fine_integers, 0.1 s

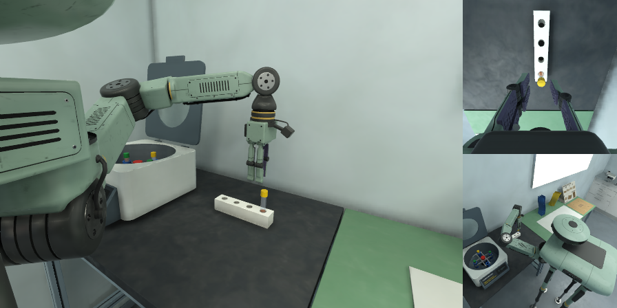R 663 -167 159, 0 0 -100, 98 -18 0, 38. Base. Camera 68 -323 385, 89 36 -27, 38 -92 2
66267,-16722,15874,-24144,-20057,-14,3842,0,0,0

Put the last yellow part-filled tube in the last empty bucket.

66144,-17933,13874,-24178,-20080,-12,3842,-14,-7,0
